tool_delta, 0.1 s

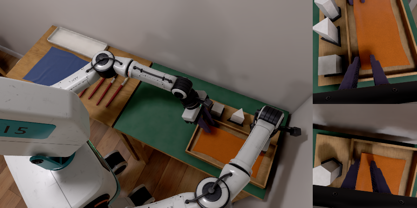R 334 929 273, 15 99 -7, -46 0 -89, 29. L 148 926 369, 44 87 -23, -46 0 -89, 28. Base. Camera 959, -7 88 46, 100 8 0

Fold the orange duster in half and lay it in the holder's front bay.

R501502479500500500505 L502502477500500500505 B500500500
